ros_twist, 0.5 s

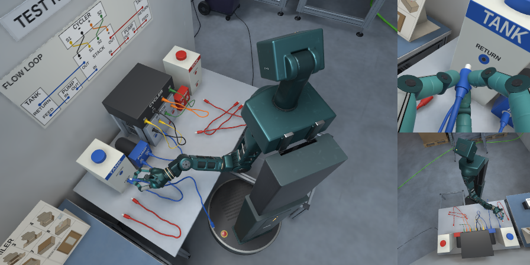R 198 530 1003, 39 85 -35, 85 -48 -21, 12, tips 0 -14 151, 13 7 149, -13 7 151. Base. Camera -275 332 2055, 49 -13 -86, -36 -93 -6

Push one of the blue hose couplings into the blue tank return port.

twist: {linear: {x: 0.026, y: 0.020, z: -0.026}, angular: {x: 0.01, y: -0.01, z: -0.22}}
gripper: {position: 0.000}
thumb: {thumb_x: 0.000, thumb_y: -0.008, thumb_z: 0.003}
index: {index_x: 0.010, index_y: 0.006, index_z: 0.007}
middle: {middle_x: -0.011, middle_y: 0.005, middle_z: 0.007}
cmd_vel: {linear: {x: 0.000, y: 0.000}, angular: {z: 0.000}}
